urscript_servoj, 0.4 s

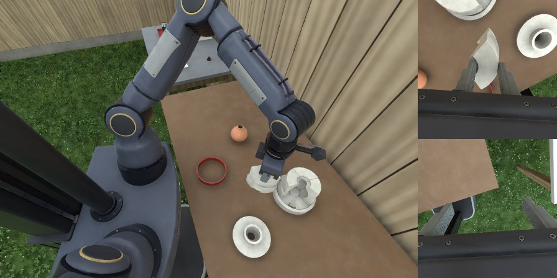R joints 19 8 -6 98 -19 66 -19, 375 -424 255, 0 0 -100, 0 -100 0, 110. L joints -3 42 32 97 -43 65 27, 449 40 179, 0 0 -100, -48 -88 0, 34. Torso joints 585. Base. Camera 265 -208 681, 4 61 -79, 100 -8 -2
servoj([0.3357, 0.1349, -0.1118, 1.7164, -0.3291, 1.1553, -0.3322]) # right
rq_move(0) # right
servoj([-0.0598, 0.7402, 0.5582, 1.6859, -0.7511, 1.1358, 0.4670]) # left
rq_move(176) # left
set_torso([0.585])
set_base([0.000, 0.000, 0.0000])

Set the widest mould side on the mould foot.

servoj([0.3363, 0.1357, -0.1120, 1.7170, -0.3283, 1.1545, -0.3328]) # right
servoj([-0.2222, 0.9383, 0.5189, 1.4420, -0.7695, 1.1847, 0.6270]) # left
rq_move(190) # left
set_base([0.000, 0.000, -0.0003])
